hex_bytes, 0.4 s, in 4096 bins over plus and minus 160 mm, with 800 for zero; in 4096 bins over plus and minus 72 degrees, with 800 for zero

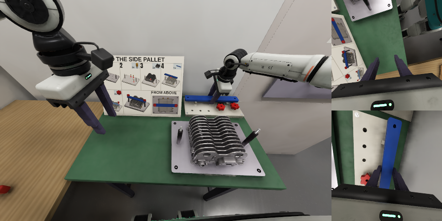R 265 414 499, 1 96 28, 3 -28 96, 42. L -183 266 213, 0 100 0, -16 0 -99, 57. Base. Head -4 46. Camera 460, 0 72 70, 100 0 0

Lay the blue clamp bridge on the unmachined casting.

83F779563800800800C088008008008008008008EA800800800800800
